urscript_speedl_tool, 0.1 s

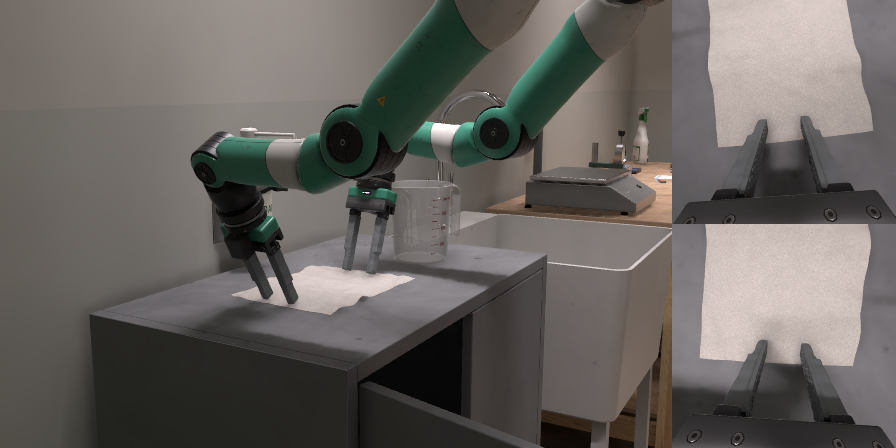R 39 310 1345, -19 95 -26, -82 0 58, 40. L -92 310 1161, 28 88 38, 81 0 -59, 40. Base. Camera 325, 0 17 99, 100 1 0

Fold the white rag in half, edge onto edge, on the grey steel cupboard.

speedl(in_tool([0.000, 0.000, 0.000, 0.00, 0.00, 0.00]), a=5) # right
rq_move(128) # right
speedl(in_tool([-0.003, 0.000, -0.001, 0.00, 0.00, 0.00]), a=5) # left
rq_move(128) # left
set_base([0.000, 0.000, 0.00])
